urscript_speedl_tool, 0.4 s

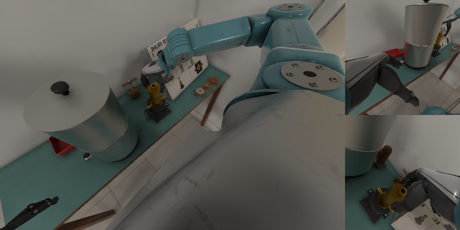R -79 383 381, 0 100 0, -88 0 47, 57, tips 15 9 125, 22 83 125, 3 81 125. L -307 417 -74, 58 75 33, 50 0 -87, 96, tips 15 12 123, 21 -106 124, 4 -106 125. Base. Camera 569, 0 85 53, 100 0 0

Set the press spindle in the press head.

speedl(in_tool([0.000, 0.000, 0.000, 0.00, 0.00, 0.00]), a=5) # right
rq_move(50) # right
set_thumb([0.000, -0.016, 0.000]) # right
set_index([-0.003, 0.022, 0.000]) # right
set_middle([0.003, 0.028, 0.000]) # right
speedl(in_tool([0.000, 0.000, 0.000, 0.00, 0.00, 0.00]), a=5) # left
rq_move(0) # left
set_thumb([0.000, 0.000, 0.000]) # left
set_index([0.000, 0.000, 0.000]) # left
set_middle([0.000, 0.000, 0.000]) # left
set_base([0.000, 0.000, 0.000])
